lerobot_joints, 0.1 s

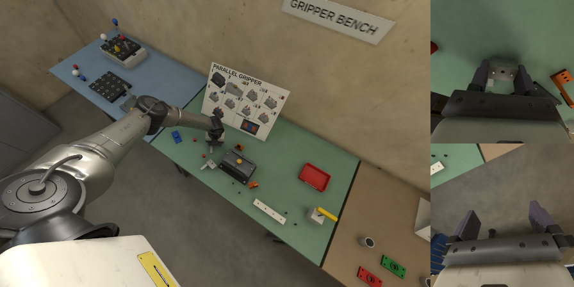R joints -32 104 7 120 88 -62 35, 368 -456 366, 0 0 -100, 0 -100 0, 94. L joints 51 36 -98 57 -103 48 -111, 506 347 26, 0 0 -100, 66 -76 0, 49. Torso joints 631. Base. Head 45 64. Camera 204 44 899, 31 31 -90, 71 -71 0
{"right_j1.pos": -31.7, "right_j2.pos": 103.7, "right_j3.pos": 7.2, "right_j4.pos": 120.2, "right_j5.pos": 87.7, "right_j6.pos": -62.5, "right_j7.pos": 35.4, "right_grip.pos": 100, "left_j1.pos": 50.9, "left_j2.pos": 36.5, "left_j3.pos": -97.7, "left_j4.pos": 57.4, "left_j5.pos": -103.2, "left_j6.pos": 47.8, "left_j7.pos": -110.9, "left_grip.pos": 52, "t1.pos": 630.6, "forward.pos": 0.0, "left.pos": 0.0, "turn_left.pos": 0.0, "pan.pos": 44.9, "tilt.pos": 64.1}

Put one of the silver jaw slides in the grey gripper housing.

{"right_j1.pos": -31.9, "right_j2.pos": 103.8, "right_j3.pos": 7.3, "right_j4.pos": 120.2, "right_j5.pos": 87.7, "right_j6.pos": -62.3, "right_j7.pos": 35.5, "right_grip.pos": 100, "left_j1.pos": 51.6, "left_j2.pos": 37.5, "left_j3.pos": -97.8, "left_j4.pos": 59.4, "left_j5.pos": -103.7, "left_j6.pos": 48.5, "left_j7.pos": -109.8, "left_grip.pos": 40, "t1.pos": 630.6, "forward.pos": 0.0, "left.pos": 0.0, "turn_left.pos": 0.0, "pan.pos": 44.9, "tilt.pos": 64.1}
